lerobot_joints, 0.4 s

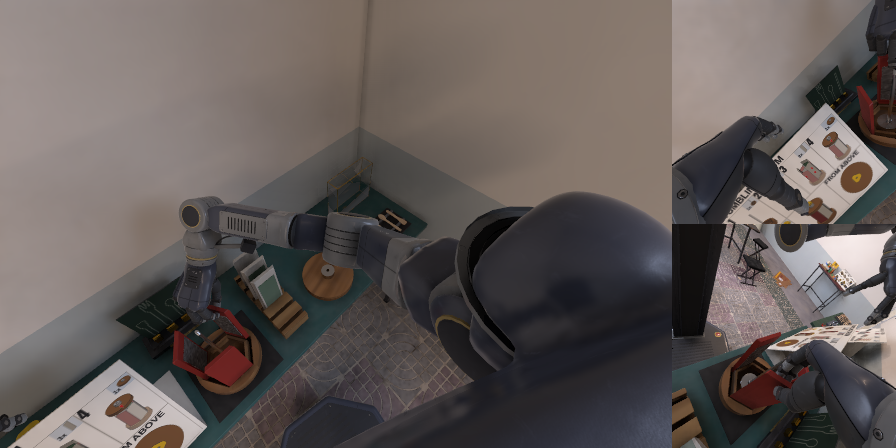R joints 0 54 -59 46 83 -87 -97, 455 52 243, -1 3 -100, -67 74 3, 5, tips 15 37 124, 23 57 126, 6 57 125, -10 43 56, -22 42 51. L joints 18 3 31 125 26 -101 -38, 341 360 344, 0 0 -100, -100 -1 0, 96, tips 15 12 123, 21 -106 124, 4 -106 125, -13 -107 122, -28 -104 102. Torso joints 792. Base. Camera 96 -41 886, 50 -34 -79, -56 -83 0
{"right_j1.pos": -0.3, "right_j2.pos": 53.8, "right_j3.pos": -58.9, "right_j4.pos": 45.9, "right_j5.pos": 82.7, "right_j6.pos": -86.7, "right_j7.pos": -97.0, "right_grip.pos": 6, "right_thumb_x.pos": 14.6, "right_thumb_y.pos": 36.7, "right_thumb_z.pos": 124.2, "right_index_x.pos": 23.3, "right_index_y.pos": 57.0, "right_index_z.pos": 125.6, "right_middle_x.pos": 5.8, "right_middle_y.pos": 57.3, "right_middle_z.pos": 125.3, "right_ring_x.pos": -9.8, "right_ring_y.pos": 43.3, "right_ring_z.pos": 55.6, "right_little_x.pos": -22.2, "right_little_y.pos": 41.7, "right_little_z.pos": 50.6, "left_j1.pos": 18.4, "left_j2.pos": 3.2, "left_j3.pos": 30.9, "left_j4.pos": 125.2, "left_j5.pos": 26.1, "left_j6.pos": -100.7, "left_j7.pos": -37.9, "left_grip.pos": 100, "left_thumb_x.pos": 15.0, "left_thumb_y.pos": 12.0, "left_thumb_z.pos": 123.1, "left_index_x.pos": 21.1, "left_index_y.pos": -105.7, "left_index_z.pos": 124.2, "left_middle_x.pos": 4.0, "left_middle_y.pos": -106.2, "left_middle_z.pos": 125.3, "left_ring_x.pos": -12.6, "left_ring_y.pos": -106.9, "left_ring_z.pos": 121.5, "left_little_x.pos": -28.1, "left_little_y.pos": -104.4, "left_little_z.pos": 102.2, "t1.pos": 791.9, "forward.pos": 0.0, "left.pos": 0.0, "turn_left.pos": 0.0}

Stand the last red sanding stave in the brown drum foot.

{"right_j1.pos": -0.3, "right_j2.pos": 53.4, "right_j3.pos": -58.8, "right_j4.pos": 45.8, "right_j5.pos": 82.5, "right_j6.pos": -86.2, "right_j7.pos": -96.9, "right_grip.pos": 0, "right_thumb_x.pos": 16.0, "right_thumb_y.pos": 49.4, "right_thumb_z.pos": 120.3, "right_index_x.pos": 22.1, "right_index_y.pos": 50.1, "right_index_z.pos": 123.2, "right_middle_x.pos": 5.5, "right_middle_y.pos": 52.1, "right_middle_z.pos": 123.0, "right_ring_x.pos": -9.9, "right_ring_y.pos": 43.5, "right_ring_z.pos": 55.4, "right_little_x.pos": -21.7, "right_little_y.pos": 41.3, "right_little_z.pos": 51.5, "left_j1.pos": 18.4, "left_j2.pos": 3.2, "left_j3.pos": 30.9, "left_j4.pos": 125.2, "left_j5.pos": 26.1, "left_j6.pos": -100.7, "left_j7.pos": -37.9, "left_grip.pos": 100, "left_thumb_x.pos": 15.0, "left_thumb_y.pos": 12.0, "left_thumb_z.pos": 123.1, "left_index_x.pos": 21.1, "left_index_y.pos": -105.7, "left_index_z.pos": 124.2, "left_middle_x.pos": 4.0, "left_middle_y.pos": -106.2, "left_middle_z.pos": 125.3, "left_ring_x.pos": -12.6, "left_ring_y.pos": -106.9, "left_ring_z.pos": 121.5, "left_little_x.pos": -28.2, "left_little_y.pos": -104.4, "left_little_z.pos": 102.2, "t1.pos": 792.0, "forward.pos": -0.1, "left.pos": 0.0, "turn_left.pos": 0.0}
